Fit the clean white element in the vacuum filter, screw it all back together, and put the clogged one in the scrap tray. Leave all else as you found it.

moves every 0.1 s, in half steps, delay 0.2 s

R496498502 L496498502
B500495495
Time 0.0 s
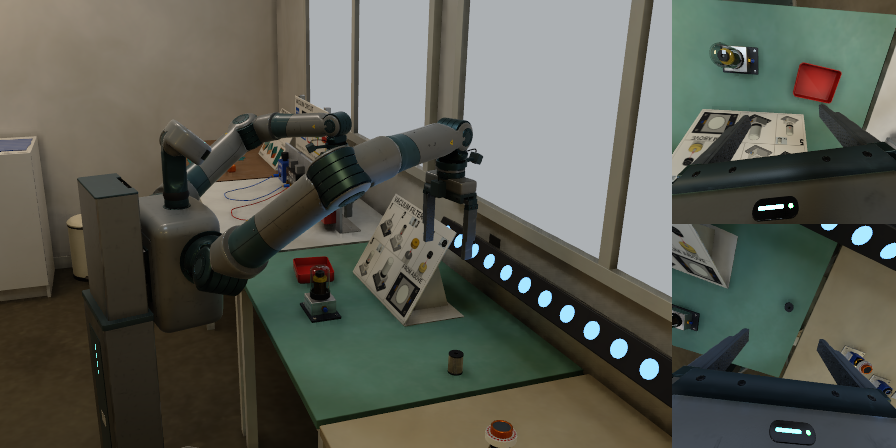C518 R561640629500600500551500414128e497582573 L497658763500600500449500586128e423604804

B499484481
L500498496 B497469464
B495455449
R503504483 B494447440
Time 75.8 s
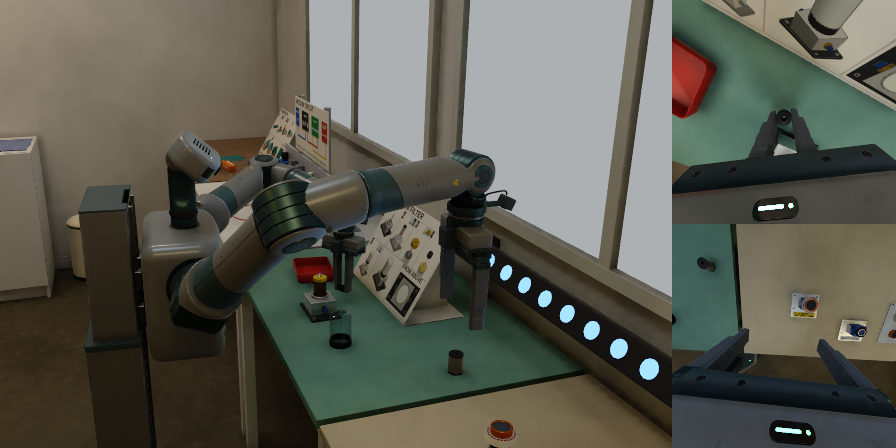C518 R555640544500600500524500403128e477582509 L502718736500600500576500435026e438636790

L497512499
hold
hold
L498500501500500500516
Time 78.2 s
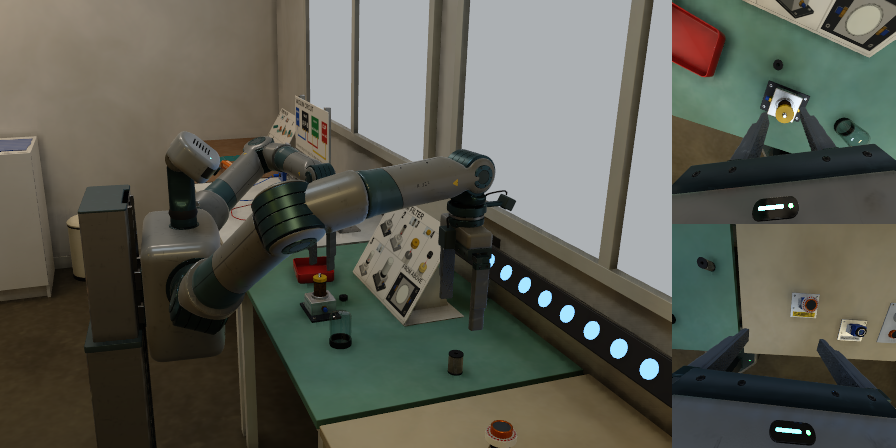C518 R555640544500600500523500403128e477582509 L486689717501600501574500433058e438620787

L496534497
hold
hold
hold
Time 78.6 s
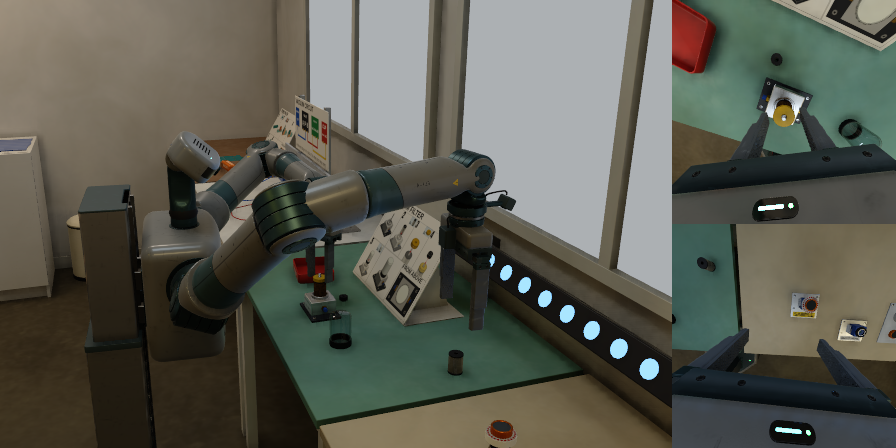C518 R555640544500600500524500403128e477582509 L485695716500600500574500433058e439622787

hold
L498500501500500500460
L498498501500500500460
L498498501500500500460
L498498501500500500490
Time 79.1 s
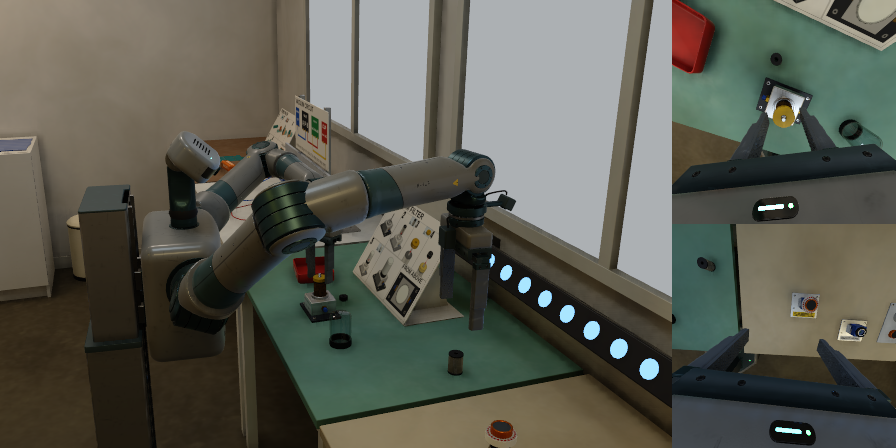C518 R555640544500600500524500403128e477582509 L485696716500600500574500433039e439622787

L498496501500500500490
L497478499500500500490
L497456499
L504432498
L513422498
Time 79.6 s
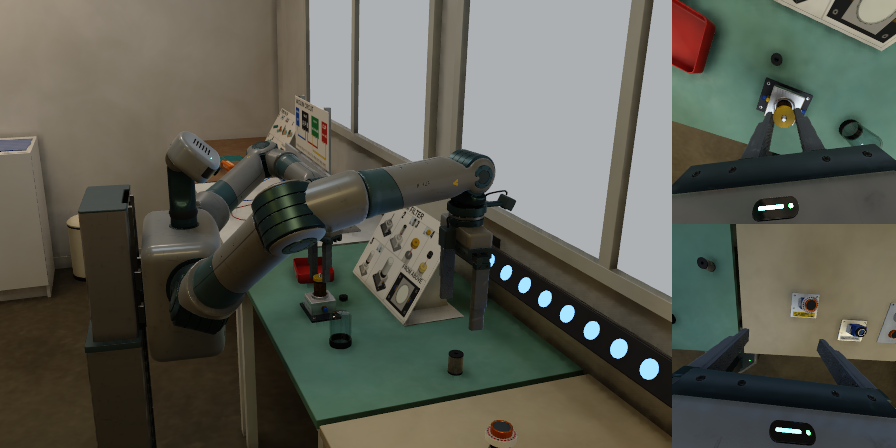C518 R555640544500600500523500403128e477582509 L485694716500600500574500433039e439621787

L536444500
L562478499e538484477
L581526498
L592562497
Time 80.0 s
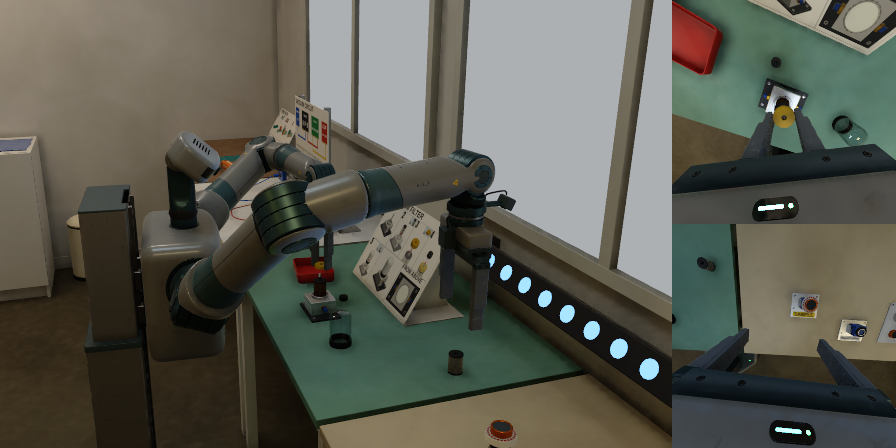C518 R555640544500600500523500403128e477582509 L490684716500600500574500433039e440617785

L589590499
L578608500
L563620500e555558484
L548626498e546560489
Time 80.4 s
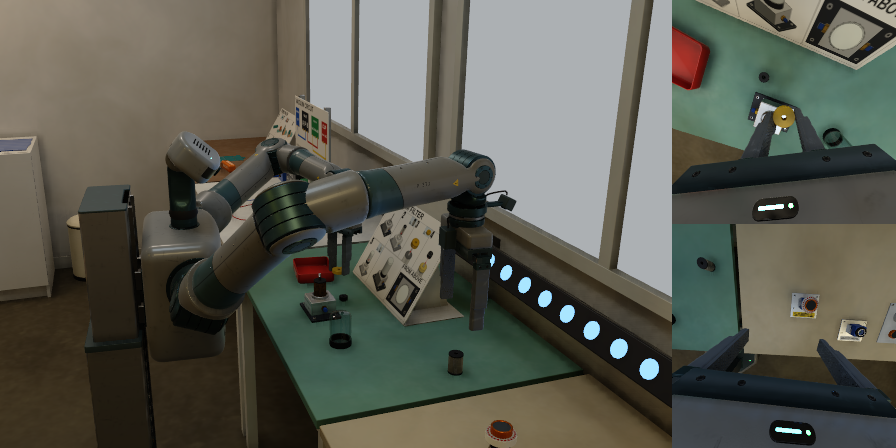C518 R555640544500600500524500403128e477582509 L502694715499600500574501433039e451622781

L533618499e536558491
L520602499e528550493
L512574501e515540499
L503550501
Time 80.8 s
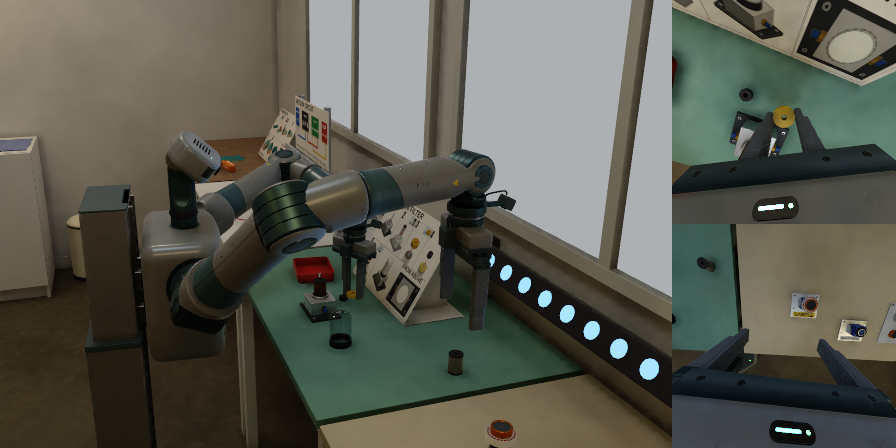C518 R555640544500600500524500403128e477582509 L510713715499600500574501433039e457631779

L500528500
hold
hold
hold
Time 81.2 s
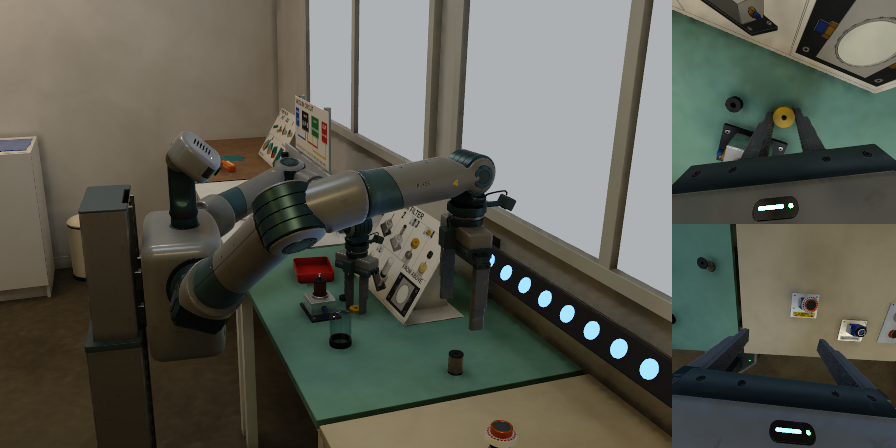C518 R555640544500600500524500403128e477582509 L511721715500600500574500433039e458634779

hold
L497500499500500500519
hold
hold
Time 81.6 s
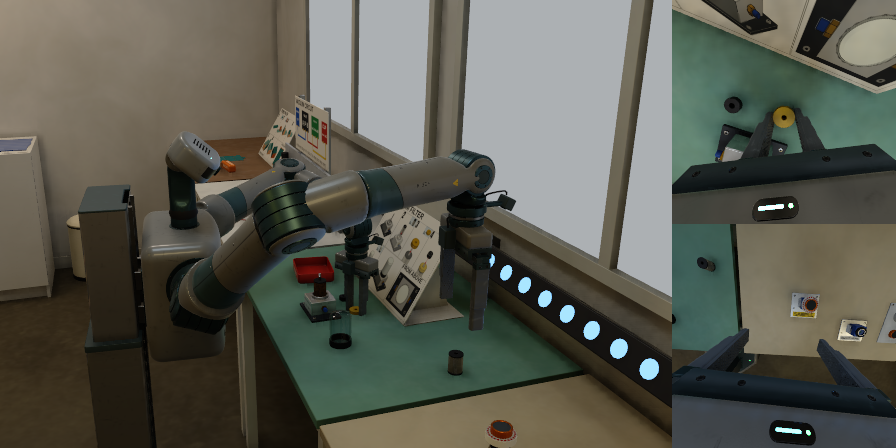C518 R555640544500600500524500403128e477582509 L511721715500600500574500433056e458634779

hold
L498488501
L498468501
L498438501
L494408501
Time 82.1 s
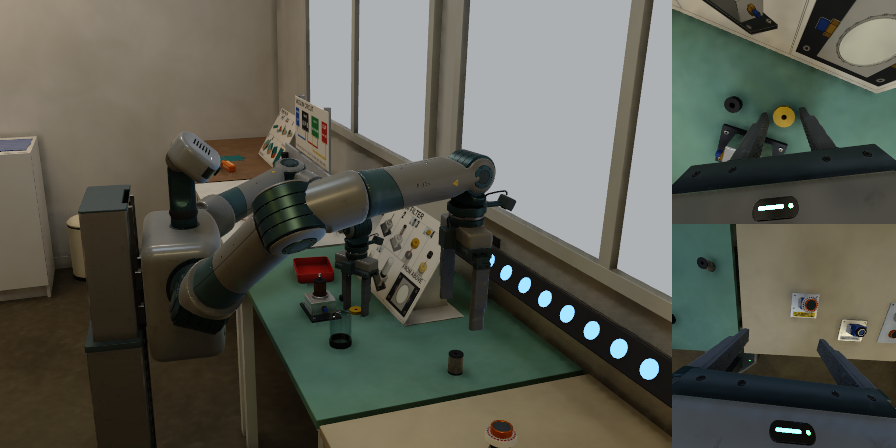C518 R555640544500600500523500403128e477582509 L511720715500600500574500433058e458634779

L485384501e477442503
L471374501e469436504
L456372502e461434506
L438380501
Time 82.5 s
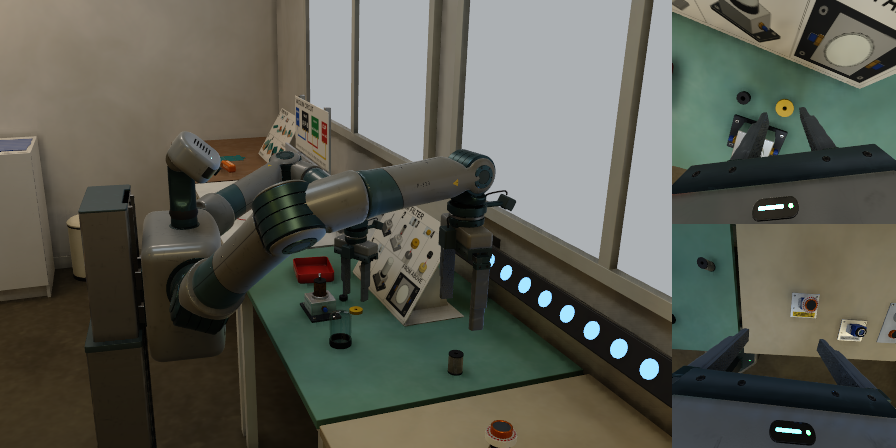C518 R555640544500600500524500403128e477582509 L509702715500600500574500433058e455626780

L420392501
L402410504
L397440504
L402480504
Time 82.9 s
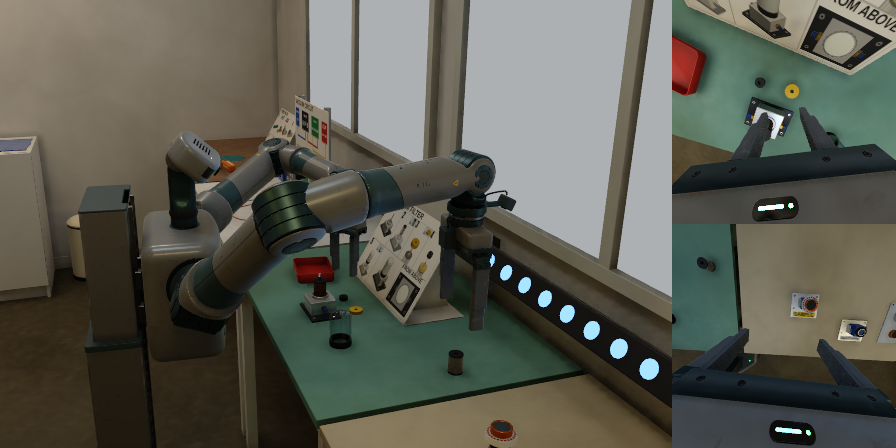C518 R555640544500600500524500403128e477582509 L497685716501600500574500433058e446617782

L424526504
L452568502e485532519
L476590501e502540513
L489590501
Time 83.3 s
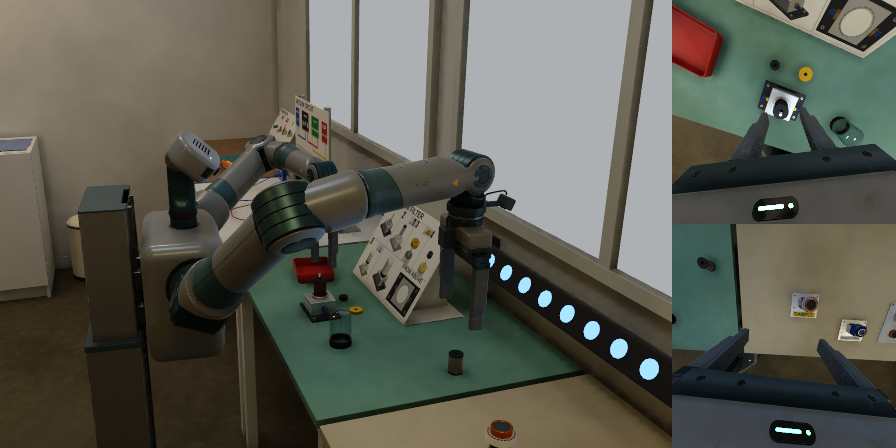C518 R555640544500600500523500403128e477582509 L486689716500600500574500433058e438619786

L494578501
L496562500
L497544499
L497526499
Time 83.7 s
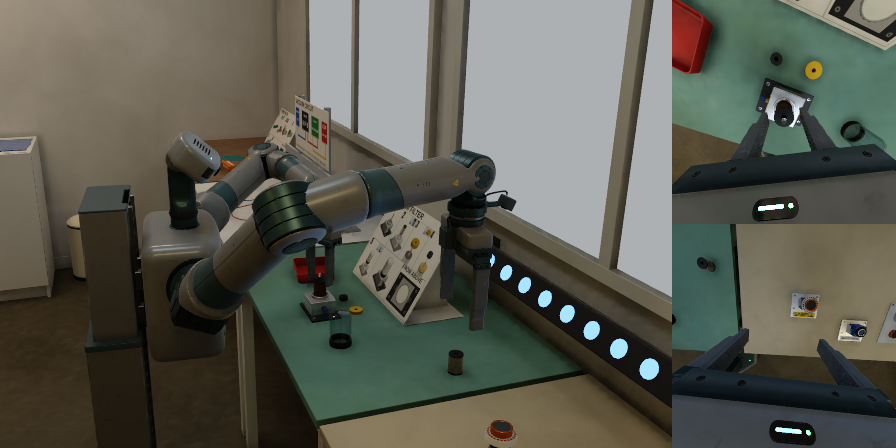C518 R555640544500600500523500403128e477582509 L485700716500600500574501433058e440625787

hold
hold
hold
hold
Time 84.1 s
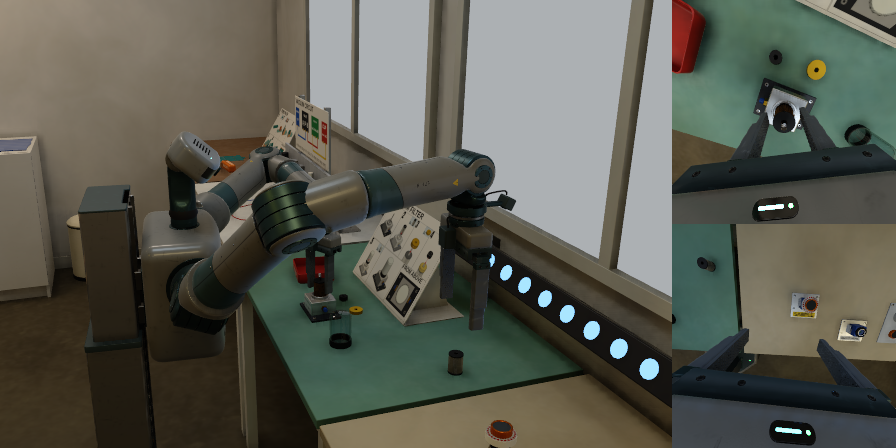C518 R555640544500600500524500403128e477582509 L485704716500600500574500433058e440627787

L498498501499500498460
L498498501500500500460
L498498501500500500460
hold
L500486500
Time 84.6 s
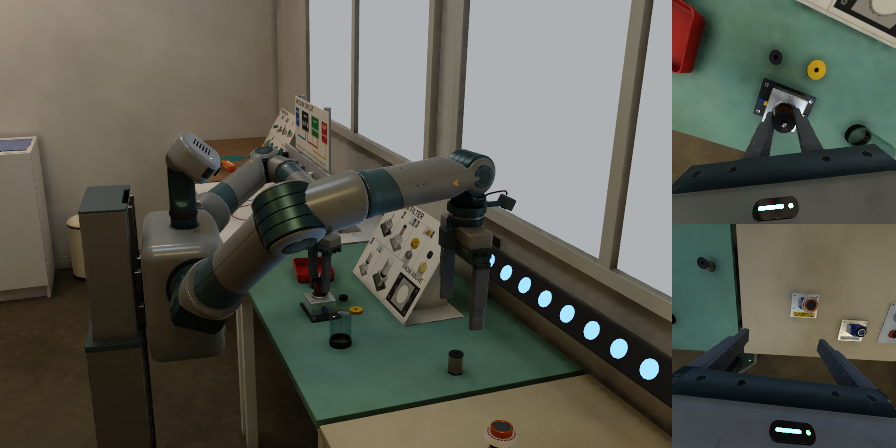C518 R555640544500600500523500403128e477582509 L485704716500600500574500433036e440627788

L500462500
L500430500
L497396499e482448495
L496384502e480442492
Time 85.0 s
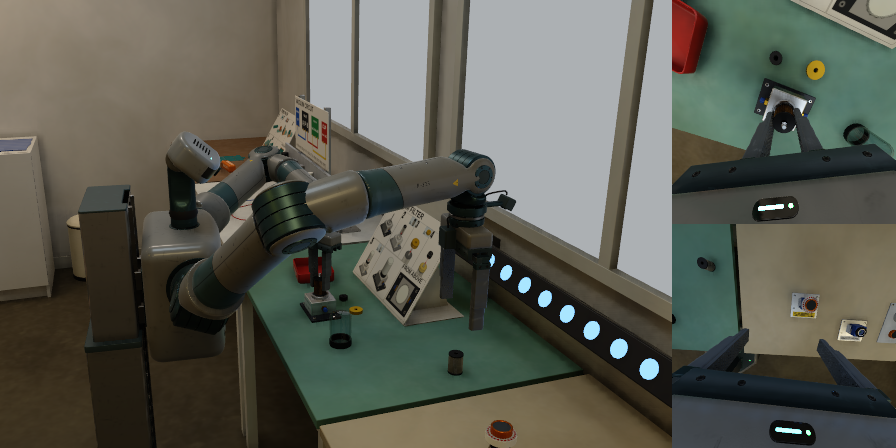C518 R555640544500600500523500403128e477582509 L485697716500600500574500433036e439625787

L497394504
L495422522
L493456553
L490488588
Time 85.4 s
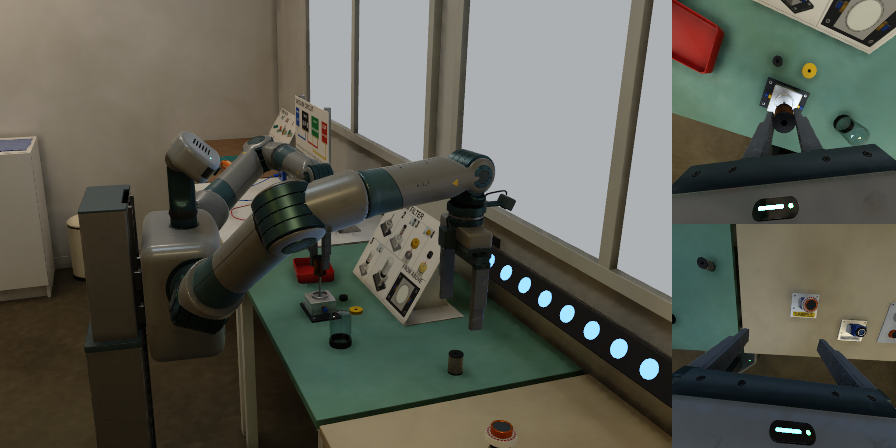C518 R555640544500600500524500403128e477582509 L485683717500600500574500433036e436617786

L484512617
L481528634e400564545
L481538643e397566540
L482542645e400560532
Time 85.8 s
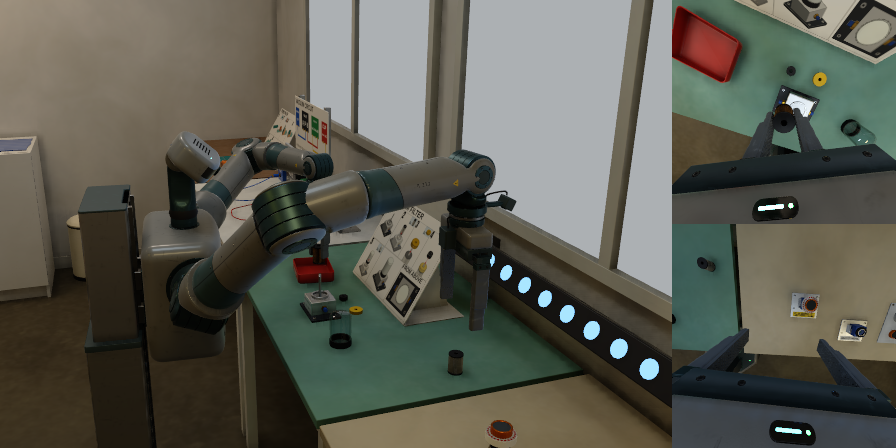C518 R555640544500600500524500403128e477582509 L483683733500600499574500433036e423624793

L484546644
L481548643
L481552643
L483554642
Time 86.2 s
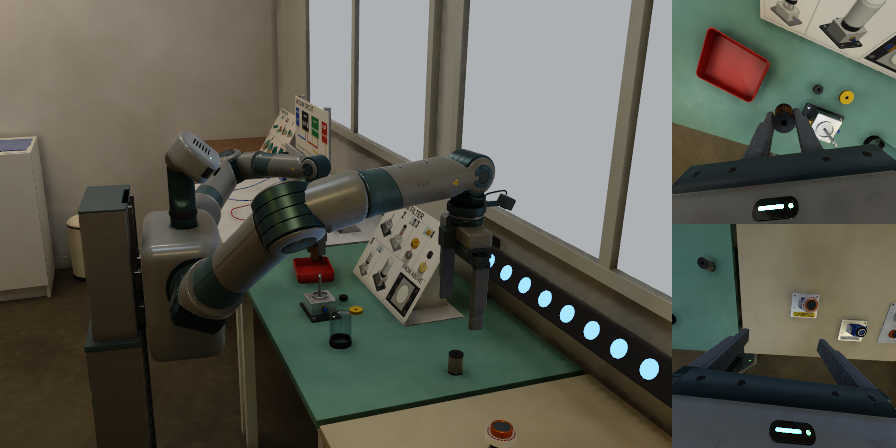C518 R555640544500600500523500403128e477582509 L481690755500600499574500433036e407634797

L484556639
L484554626
L487550605
L492538573
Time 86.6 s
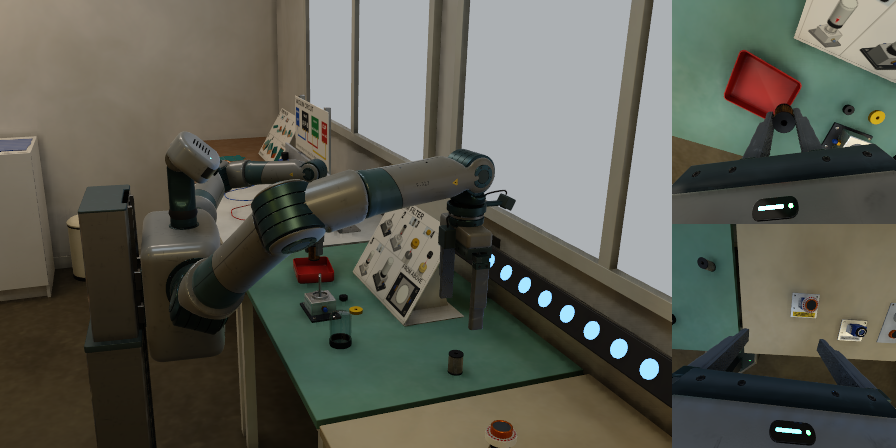C518 R555640544500600500523500403128e477582509 L478700780500600499574500433036e396642798

L495522540
hold
hold
hold
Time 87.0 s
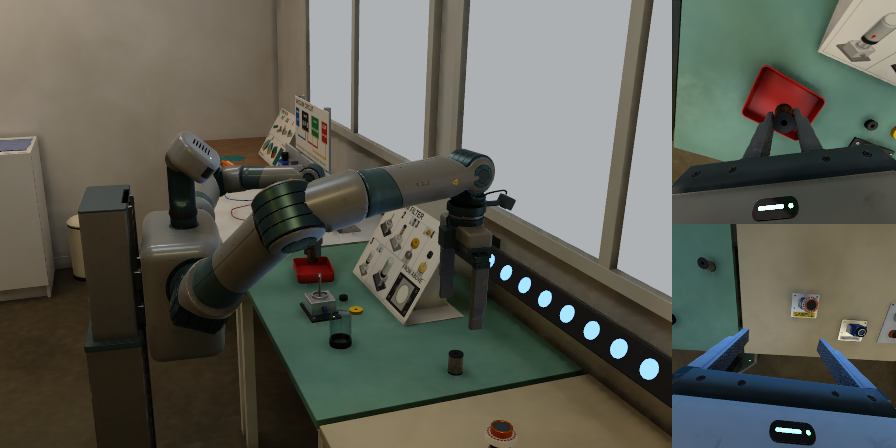C518 R555640544500600500523500403128e477582509 L477704787500600500574500433036e393644798

hold
hold
hold
L501498497
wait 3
L497516499
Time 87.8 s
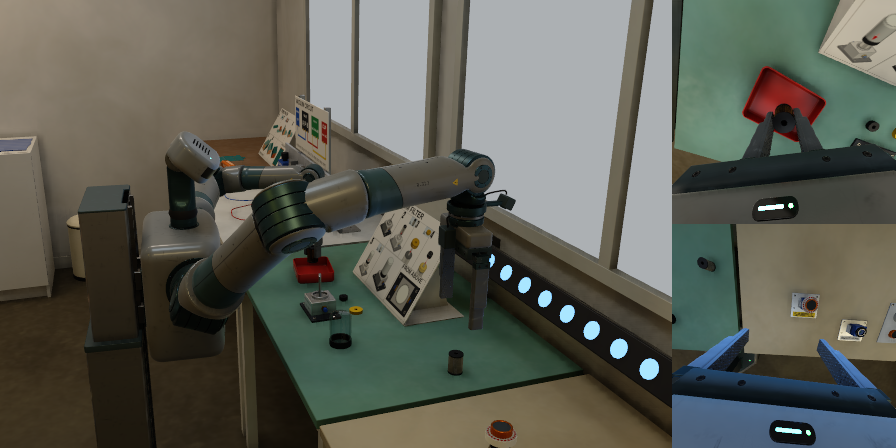C518 R555640544500600500524500403128e477582509 L477704787500600500574500433036e393644798

L497536499
L497552499
L497554499
L499546498
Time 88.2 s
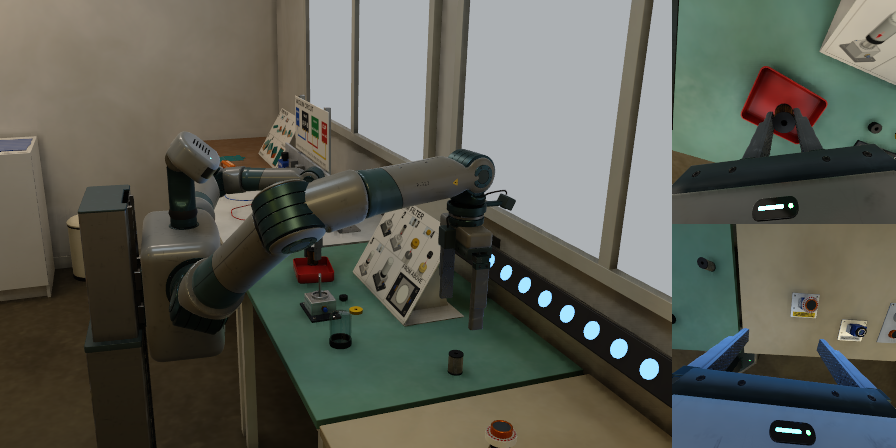C518 R555640544500600500524500403128e477582509 L477708787500600500574500433036e393645799

L497534499
L499520498
hold
L499502498
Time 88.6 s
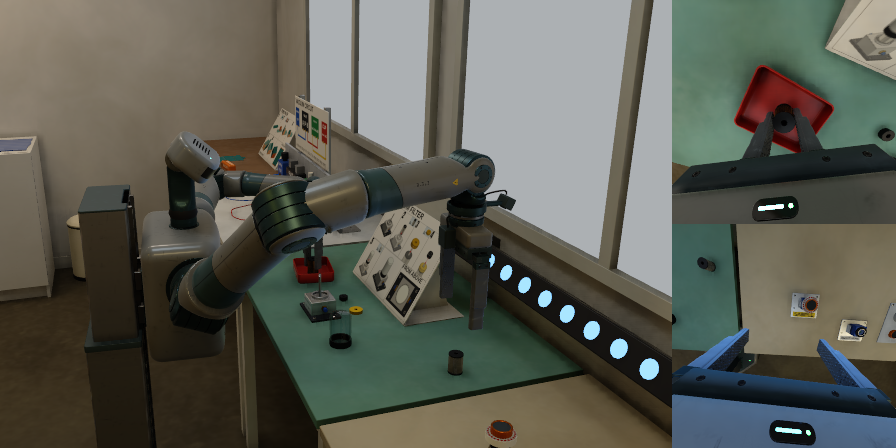C518 R555640544500600500524500403128e477582509 L477715787500600500574500433036e393646799

hold
hold
L497500499500500500522
hold
hold
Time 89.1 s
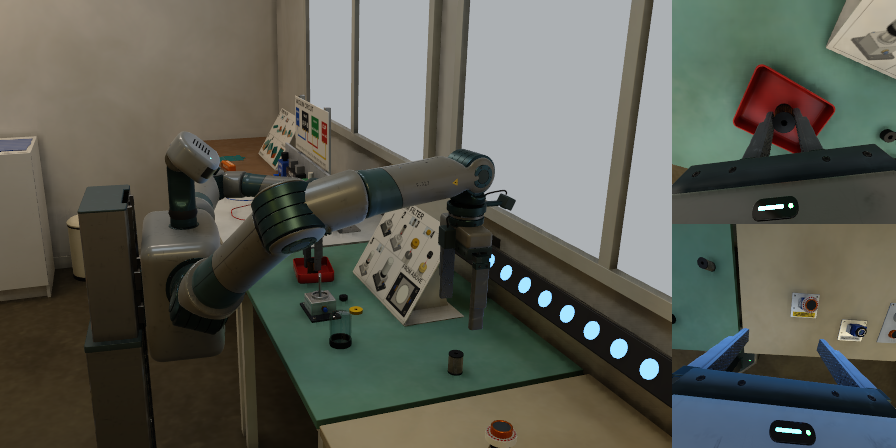C518 R555640544500600500524500403128e477582509 L477715787500600500574500433044e393646799

hold
L499484498
L499462498
L501436497e504480498
L500414496
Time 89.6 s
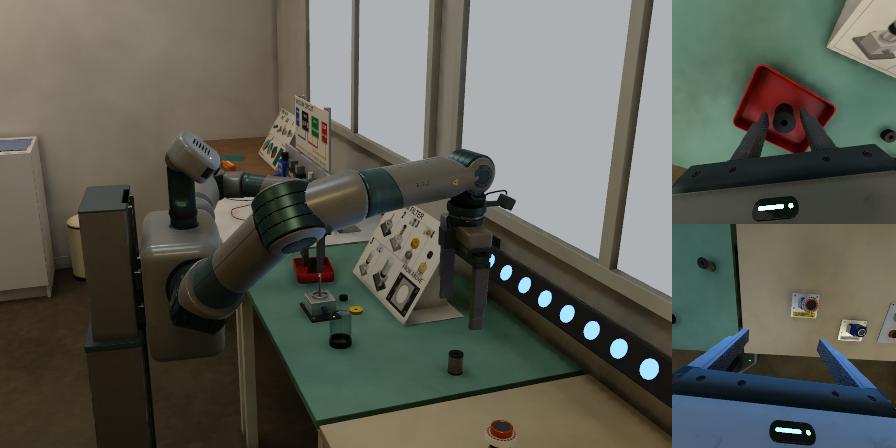C518 R555640544500600500523500403128e477582509 L477715787500600500574500433058e393646799

L512410479
L528418448
L546436417
L560454392
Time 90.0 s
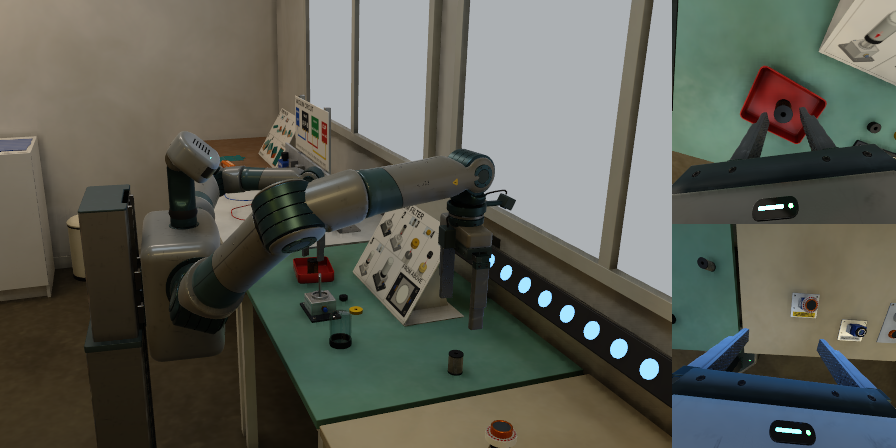C518 R555640544500600500524500403128e477582509 L478702785500600500574500433058e395642798

L568468380e601450488
L571478373
L572484371
L573490368
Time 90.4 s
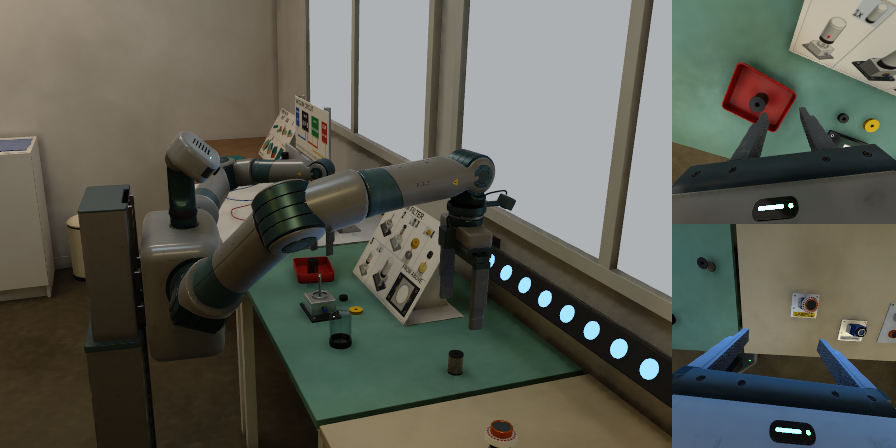C518 R555640544500600500523500403128e477582509 L488695769500600501574500433058e411635797

L573494368
L576498369e627464455
L574498370e627462446
L576500369e626468440
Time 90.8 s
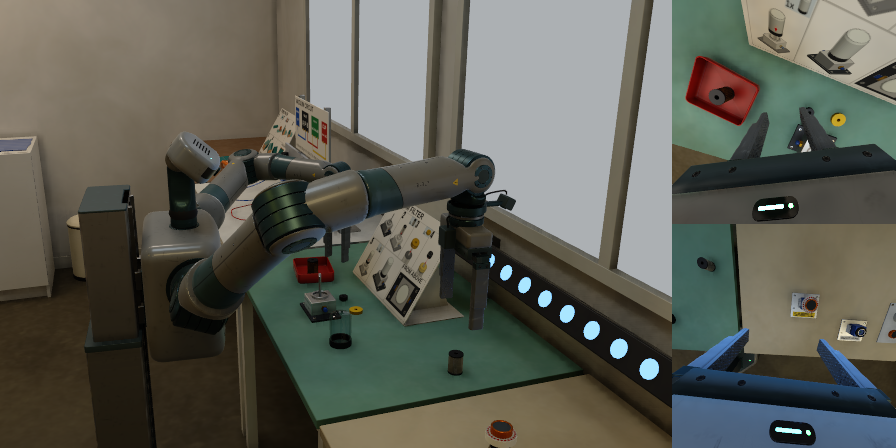C518 R555640544500600500524500403128e477582509 L500694748500600501574501433058e430628792

L573500368e625472432
L573502368e623476424
L574504370e618480419
L574506370e617484411
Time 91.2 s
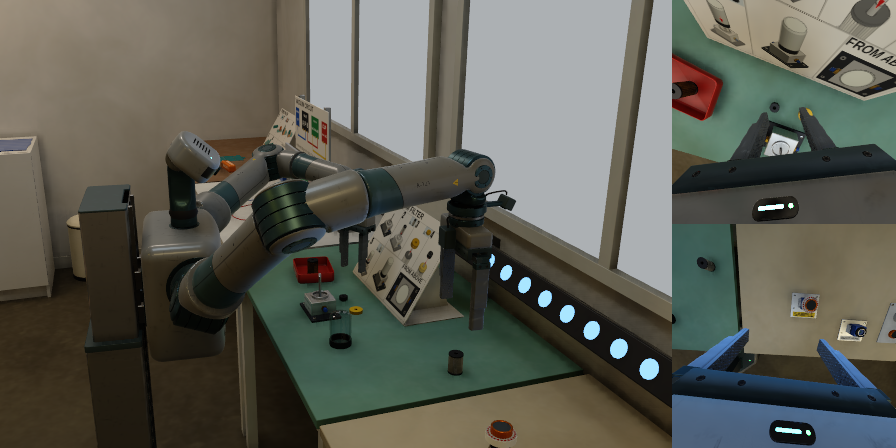C518 R555640544500600500524500403128e477582509 L512694728499600501574501433058e451623781

L574506370
L574506370
L574506370
L572508371
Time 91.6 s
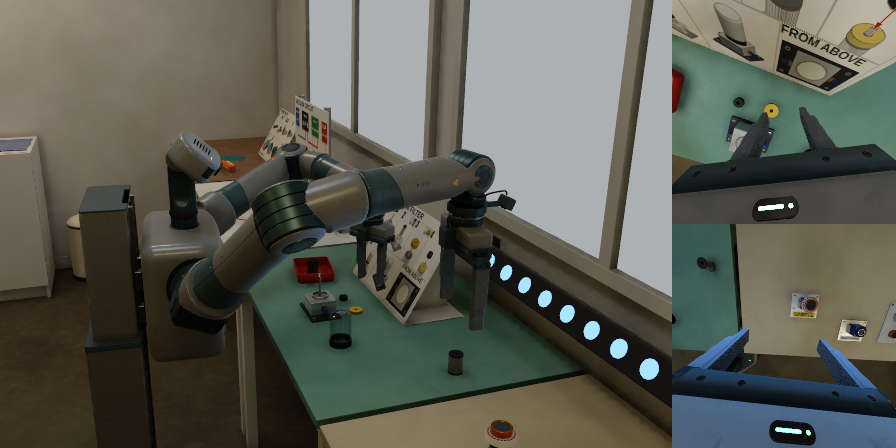C518 R555640544500600500524500403128e477582509 L526695705499600501574501433058e469620766

L575508372
L573510372
L573512372
L573512372e572510371
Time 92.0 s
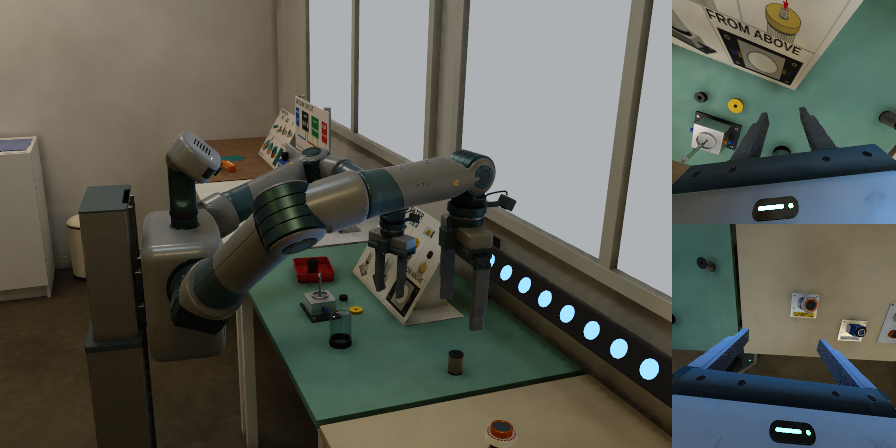C518 R555640544500600500524500403128e477582509 L537696687499600501574501433058e484621749

L575512372
L575512372
L573514372
L573514372
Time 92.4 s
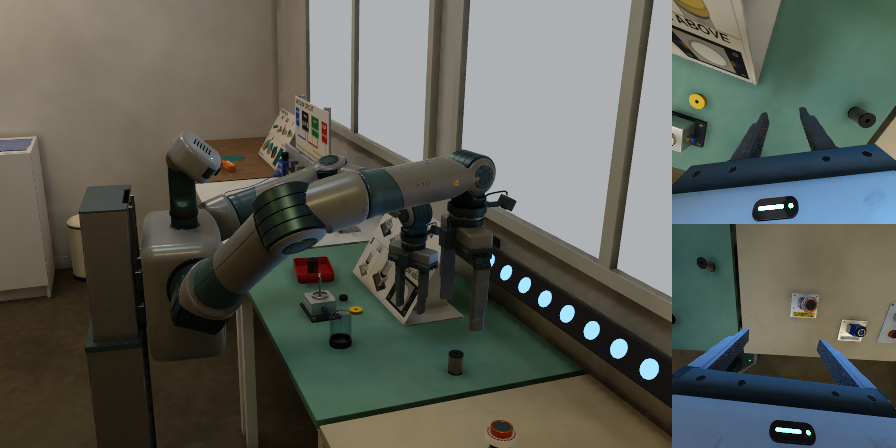C518 R555640544500600500524500403128e477582509 L549699666499600501574501433058e496623727

L573516372
L572516375
L566518385
L554518406
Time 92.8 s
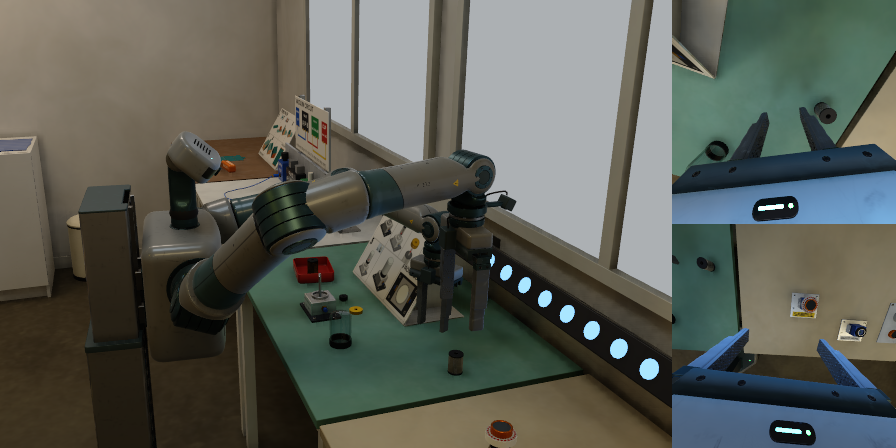C518 R555640544500600500524500403128e477582509 L561701645499600500574501433058e503628703

L539514434
L521508465
hold
hold
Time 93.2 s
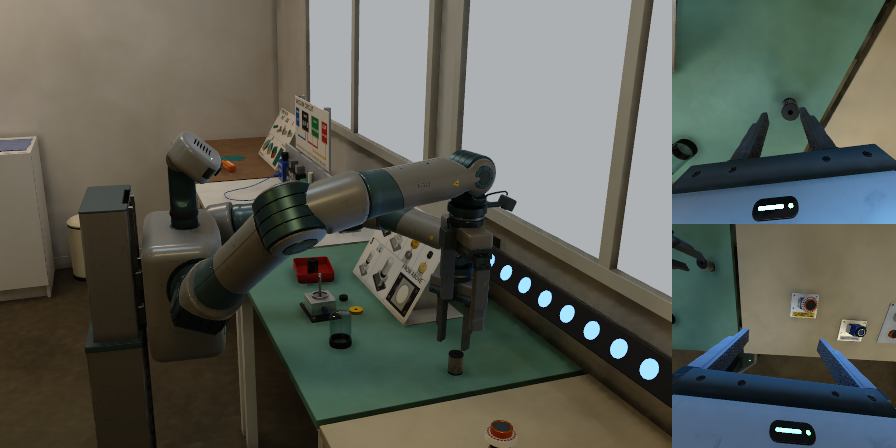C518 R555640544500600500524500403128e477581509 L570704631499600500574501433058e504634683

hold
hold
hold
hold
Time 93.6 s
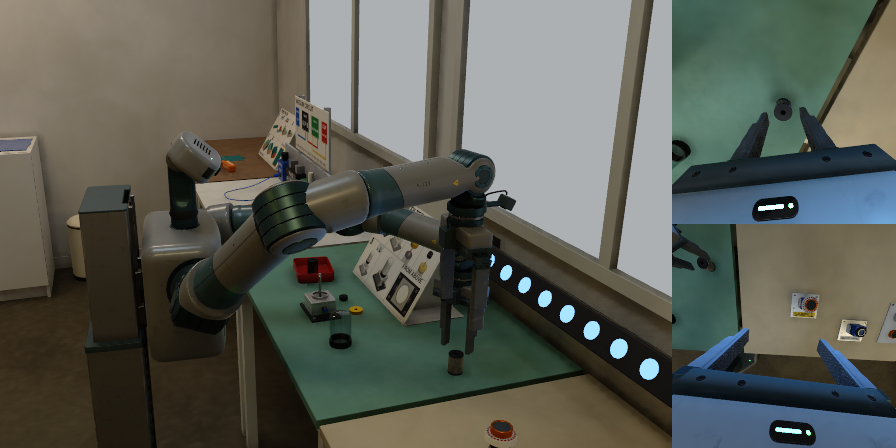C518 R555640544500600500524500403128e477581509 L571705630500600500574500433058e504634683

hold
L496498504
L494498505
hold
hold
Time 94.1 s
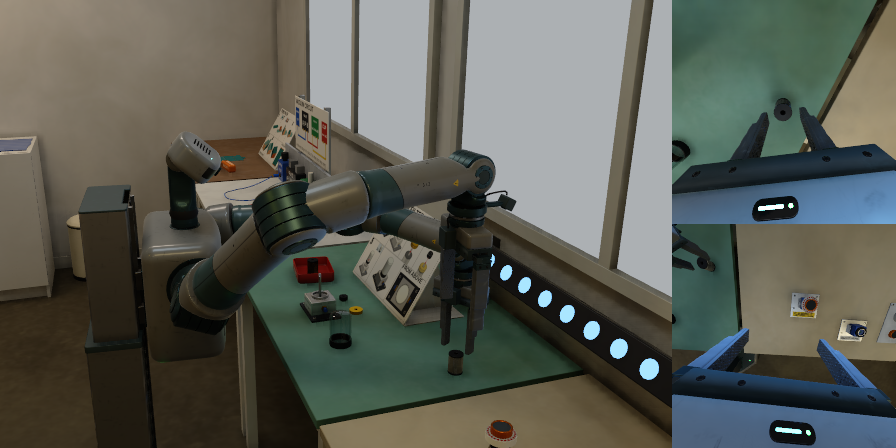C518 R555640544500600500523500403128e477581509 L571705630500600500574500433058e504634683

hold
hold
L496514502
L497530504
L497546504
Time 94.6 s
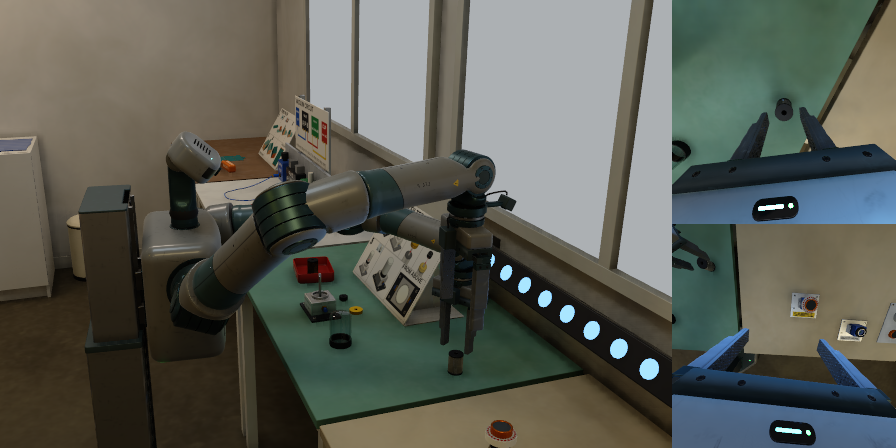C518 R555640544500600500524500403128e477581509 L571705630500600500574500433058e504634684

L498550501
L498548501
L496540502
L496526502
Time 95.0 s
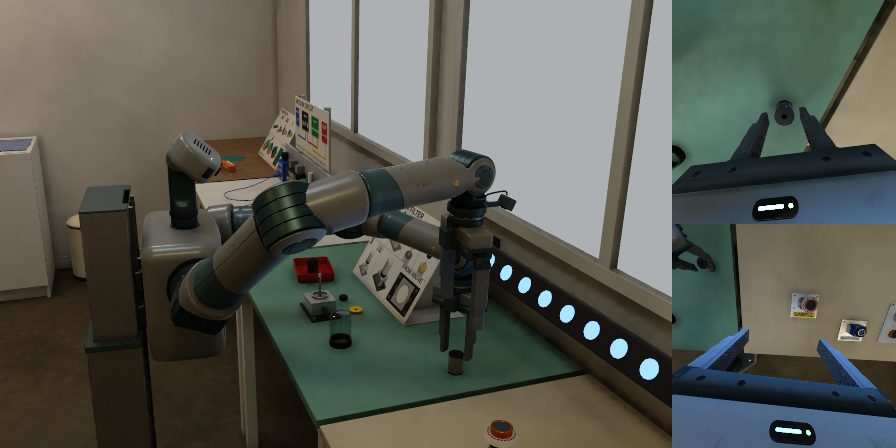C518 R555640544500600500524500403128e477581509 L571713630500600500574500433058e505638684

hold
hold
hold
hold
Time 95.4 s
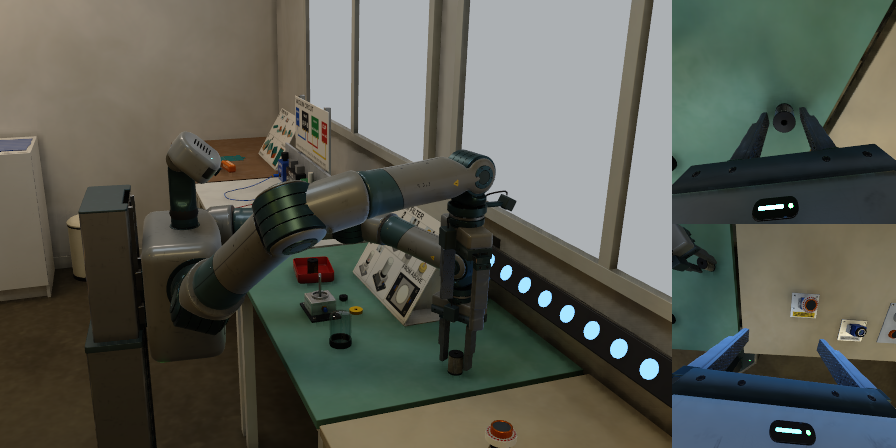C518 R555640544500600500524500403128e477581509 L571716630500600500574500433058e505640684

L496498502499500498460
L496498502499500498460
L496498502500500500460
L496498502500500500490
L491492509500500500490
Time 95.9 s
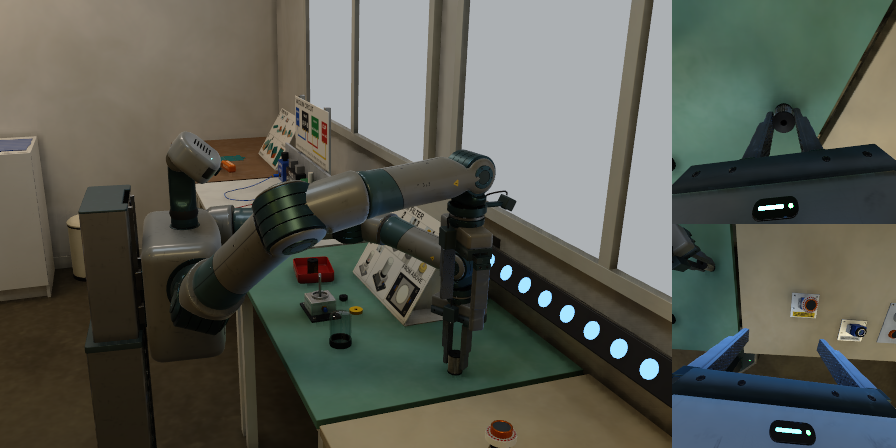C518 R555640544500600500524500403128e477581509 L571716630500600500574500433036e505640685

L478482522500500500490
L455468544
L433458567
L413452585
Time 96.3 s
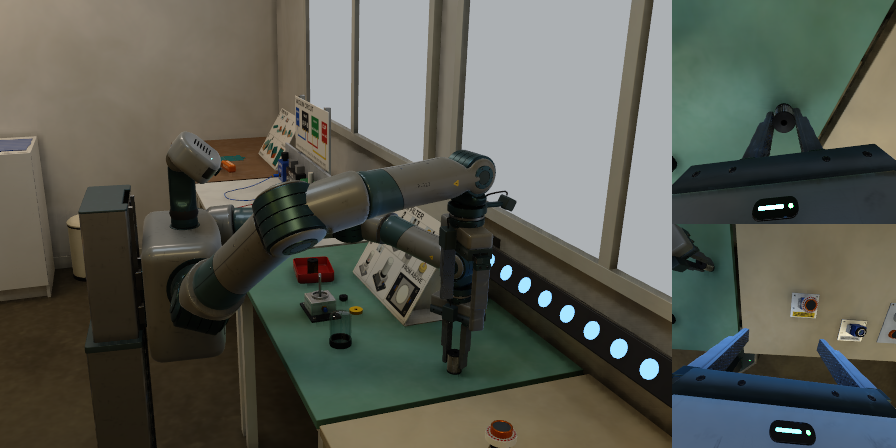C518 R555640544500600500524500403128e477581509 L569715632501600500574500433036e505637690

L403450597
L398450601
L397452602
L397452602
